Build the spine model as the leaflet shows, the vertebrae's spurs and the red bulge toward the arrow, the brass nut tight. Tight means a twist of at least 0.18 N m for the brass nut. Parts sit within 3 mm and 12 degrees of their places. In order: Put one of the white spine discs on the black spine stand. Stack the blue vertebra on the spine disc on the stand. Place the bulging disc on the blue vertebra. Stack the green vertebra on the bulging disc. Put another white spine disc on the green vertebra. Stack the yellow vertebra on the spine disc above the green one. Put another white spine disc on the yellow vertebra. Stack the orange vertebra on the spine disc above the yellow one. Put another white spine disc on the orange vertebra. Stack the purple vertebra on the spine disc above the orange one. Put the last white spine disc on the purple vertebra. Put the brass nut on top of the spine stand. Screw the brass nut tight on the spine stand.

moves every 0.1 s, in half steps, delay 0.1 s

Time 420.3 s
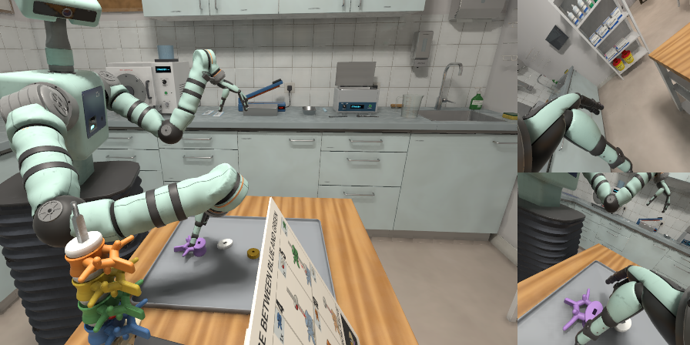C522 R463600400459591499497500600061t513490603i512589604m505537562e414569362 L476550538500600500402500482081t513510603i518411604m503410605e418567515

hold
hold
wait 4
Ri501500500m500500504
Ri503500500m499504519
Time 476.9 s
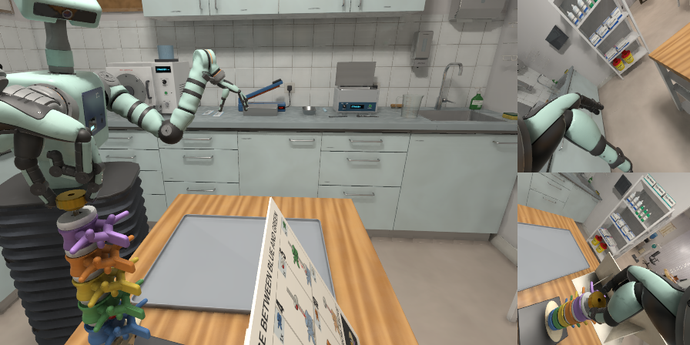C522 R450537320500600500596500527015t513520604i513557605m505538553e376536338 L476550538500600500402500482081t513510603i518411604m503410605e418567515

R496498501
hold
R497498502
R497500502
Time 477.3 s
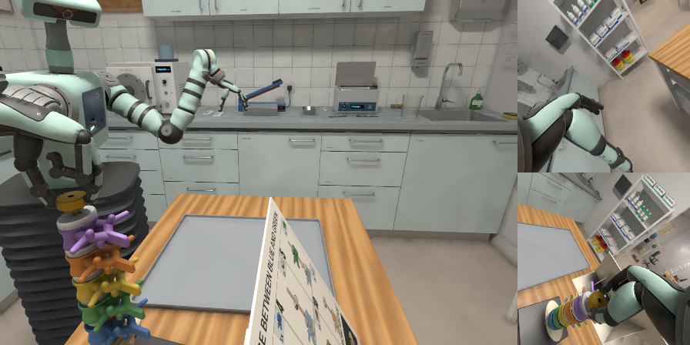C522 R450537320500600500596500527015t513520604i513557605m505538553e376536338 L476550538500600500402500482081t513510603i518411604m503410605e418567515

hold
hold
hold
Rt503513497
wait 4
Rt501506499i501495499m500500501
Rt500497500i500503500m500500502
Rt499495500i501505500
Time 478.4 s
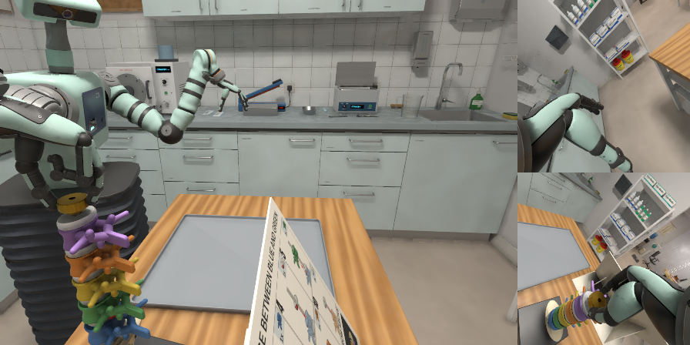C522 R450538320500600500596500527016t513520604i513559605m505538554e376536338 L476550538500600500402500482081t513510603i518411604m503410605e418567515

Rt494497500i505503500m500500502
Rt488501500i511498500m500500502
Rt485506500i514494500
Rt488508500i510492500m500500502
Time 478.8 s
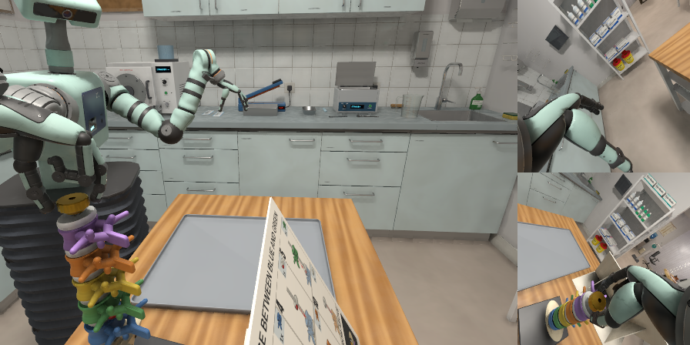C522 R450538320500600500596500527017t502519605i524559606m505538556e376536338 L476550538500600500402500482081t513510603i518411604m503410605e418567515

R497496502t496509500i504492500
Rt504510500i497491499
Rt508511499i494490497
Rt509506500i495492498
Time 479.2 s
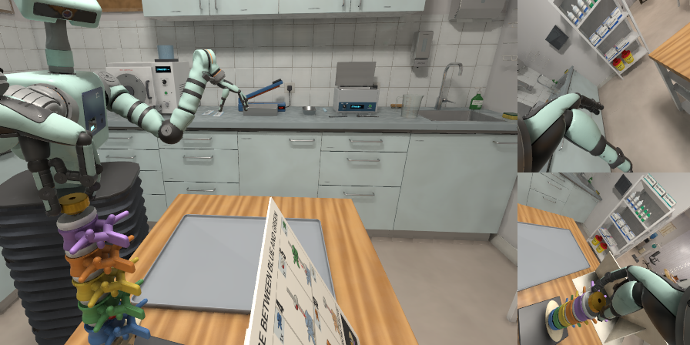C522 R450538320500600500596500527005t498527605i527552606m505538557e376536338 L476550538500600500402500482081t513510603i518411604m503410605e418567515

Ri495493498m500500501
Rt509505500i494494498
Rt510505499i493494497
Rt511505498i493494497
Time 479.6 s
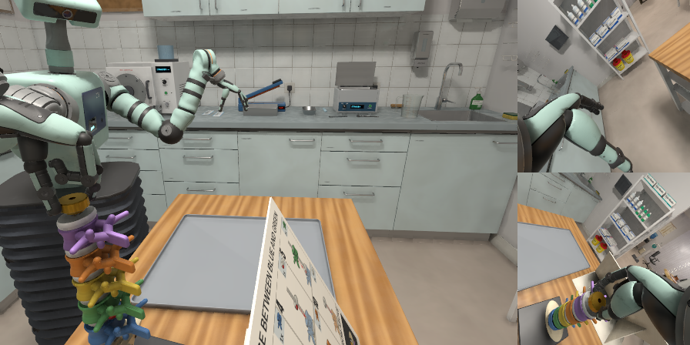C522 R450538320500600500596500527009t501525605i524554606m505538558e376536338 L476550538500600500402500482081t513510603i518411604m503410605e418567515

Rt512506498i493493497
Rt512507498i493492498
Rt511509498i494491498
Rt509510497i495490497
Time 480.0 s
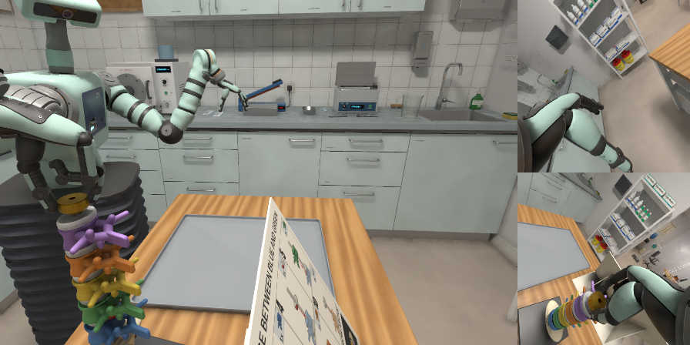C522 R450538320500600500596500527015t510521605i516558606m505538558e376536338 L476550538500600500402500482081t513510603i518411604m503410605e418567515

Rt505500499i497500499
Rt503497499i498503499
Rt501496500i499504500
Rt497497500i503503500
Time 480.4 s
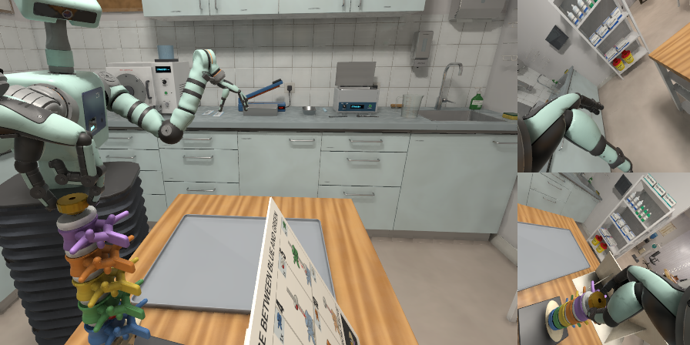C522 R450538320500600500596500527019t514518604i512561605m505538558e376536338 L476550538500600500402500482081t513510603i518411604m503410605e418567515

Rt490500500i510500500
Rt484504500i515495500
Rt485508500i514493500
Rt492509500i507492500
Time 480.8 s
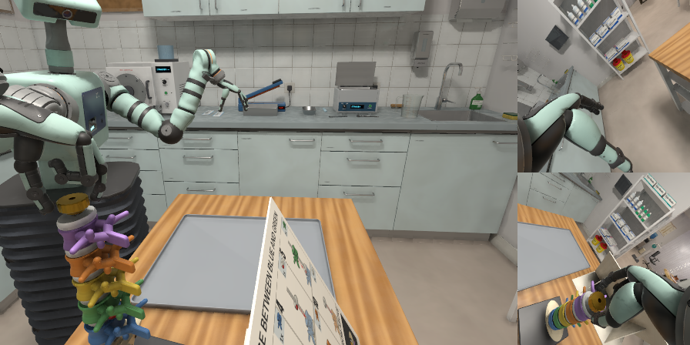C522 R450538320500600500596500527016t499520605i527558606m505538558e376536338 L476550538500600500402500482081t513510603i518411604m503410605e418567515

Rt501510500i500491499
Rt507511500i495489498
Rt508509499i494490497
Rt508506500i494492498
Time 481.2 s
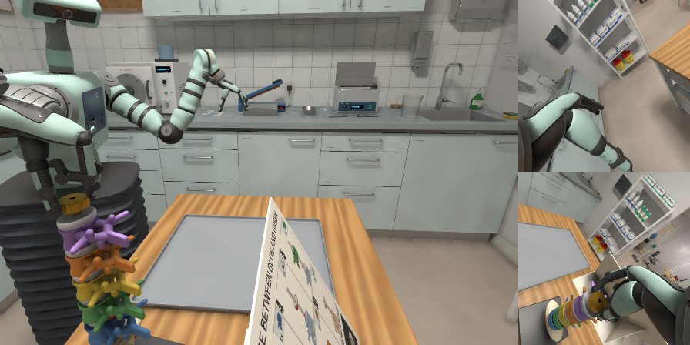C522 R450538320500600500596500527006t499527605i528552605m505538558e376536338 L476550538500600500402500482081t513510603i518411604m503410605e418567515

Rt509505500i494493498
Rt509505499i493494497
Rt511505498i493494497
Rt512506498i492494497
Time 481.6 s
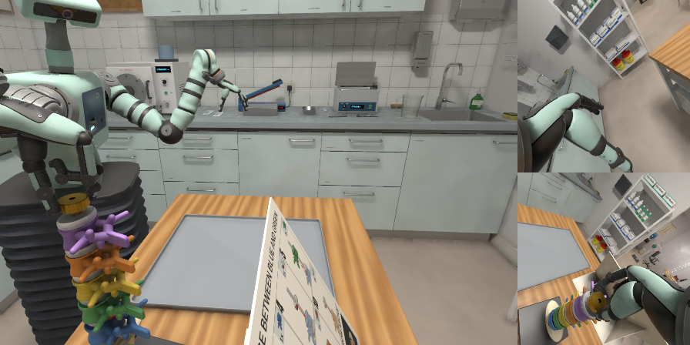C522 R450538320500600500596500527010t502524605i523555605m505538558e376536338 L476550538500600500402500482081t513510603i518411604m503410605e418567515

Rt512507498i492493498
Rt511508498i493492498
Rt510510498i495490498
hold
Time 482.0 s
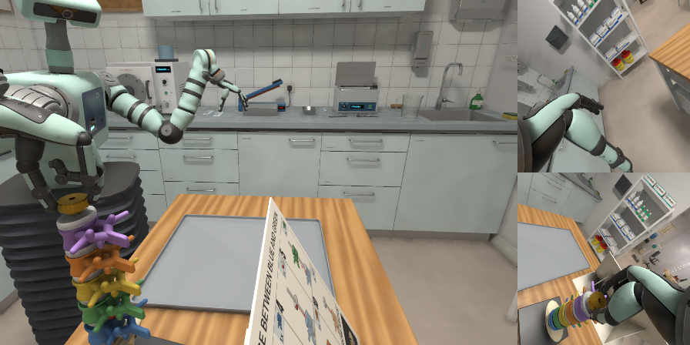C522 R450538320500600500596500527015t511520605i514558606m505538558e376536338 L476550538500600500402500482081t513510603i518411604m503410605e418567515

Rt504498499i498501499
Rt502496499i499504499
Rt499496499i501504499
Rt492498500i507501500
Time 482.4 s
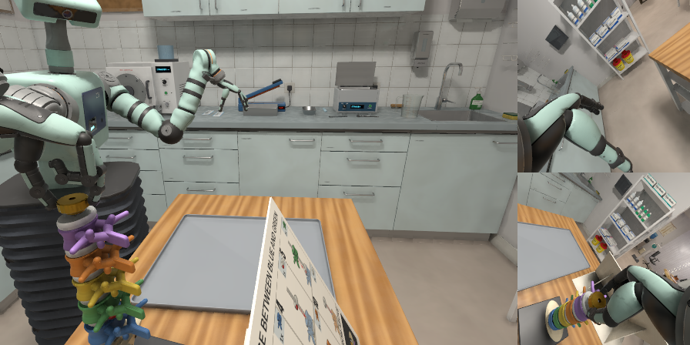C522 R450538320500600500596500527020t514517604i512561605m505538558e376536338 L476550538500600500402500482081t513510603i518411604m503410605e418567515

Rt486502500i513497500
Rt484507500i516493500
Rt489509500i510492500
Rt497509500i503492499
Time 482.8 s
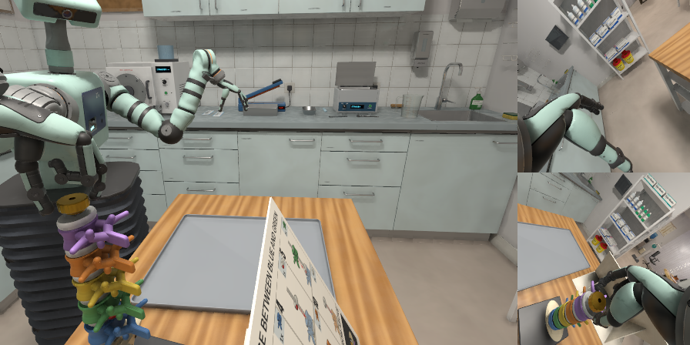C522 R450538320500600500596500527013t498522604i529556605m505538558e376536338 L476550538500600500402500482081t513510603i518411604m503410605e418567515

Rt505510500i496490499
Rt508510500i494490498
Rt508507500i494492498
Rt508506500i494493498
Rt509506499i493493497
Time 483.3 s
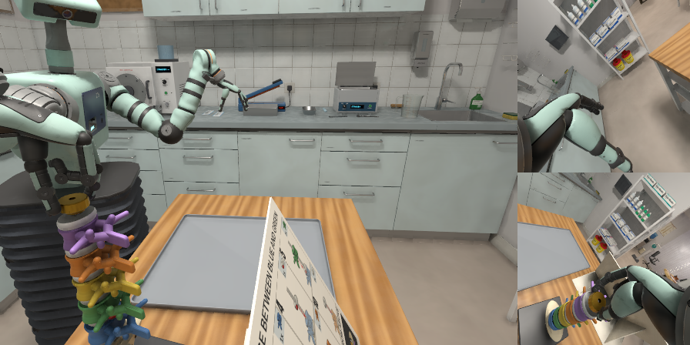C522 R450538320500600500596500527007t499526605i527552606m505538558e376536338 L476550538500600500402500482081t513510603i518411604m503410605e418567515

Rt510505498i493494497
Rt512506498i493494497
Rt512507498i493493497
Rt512508498i493492497
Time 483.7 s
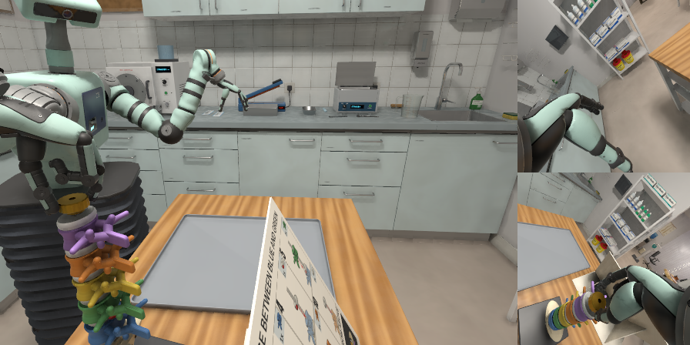C522 R450538320500600500596500527012t504522604i521556605m505538558e376536338 L476550538500600500402500482081t513510603i518411604m503410605e418567515

Rt511509498i494491498
Ri496490498
Rt504500500i497500500
Rt502496500i498503500
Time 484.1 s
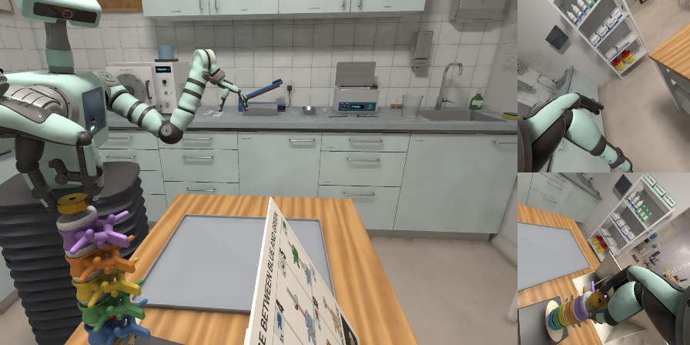C522 R450538320500600500596500527015t513520605i513558606m505538558e376536338 L476550538500600500402500482081t513510603i518411604m503410605e418567515

Ri499503500
Rt496497499i504502499
Rt489501500i511499500
Rt484505500i515495500
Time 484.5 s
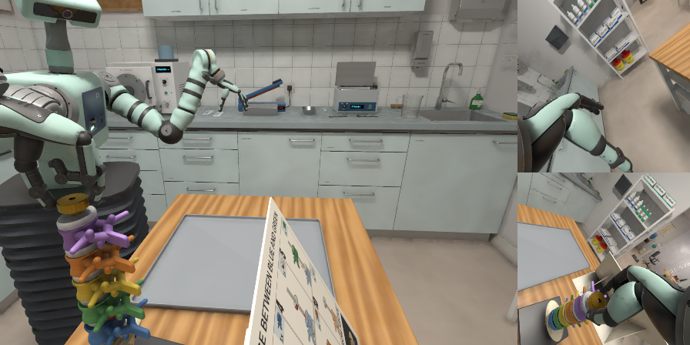C522 R450538320500600500596500527020t512517604i515561605m505538558e376536338 L476550538500600500402500482081t513510603i518411604m503410605e418567515

Rt485508500i513493500
Rt493509499i506492499
Rt502510500i499491499
Rt508511499i494489498
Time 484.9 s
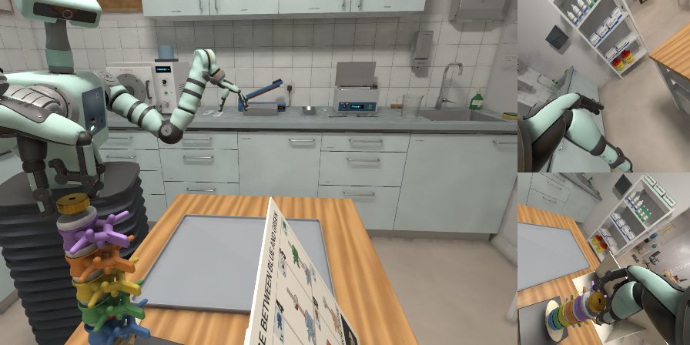C522 R450538320500600500596500527009t496525604i529554605m505538558e376536338 L476550538500600500402500482081t513510603i518411604m503410605e418567515

Rt509507500
Ri494493498
Rt509505499
Rt510505499i493494497
